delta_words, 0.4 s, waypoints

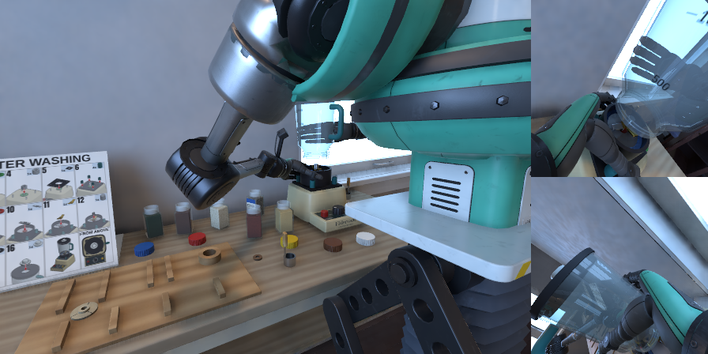R 172 60 877, -69 4 -72, -72 0 69, 96, tips 15 -20 120, 21 110 122, 4 110 124, -13 108 121, -28 100 105. L 159 202 866, 92 38 14, 15 0 -99, 96, tips 15 21 118, 21 -115 119, 4 -116 120, -12 -116 116, -28 -113 96. Base. Camera 343, -1 24 97, 100 3 0

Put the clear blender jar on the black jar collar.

R right 2 down 7 tipnear 1t497533504i500461506m501486501r501487503l499498501 L near 1t500500500i500500500m500501500r500500500l500500500
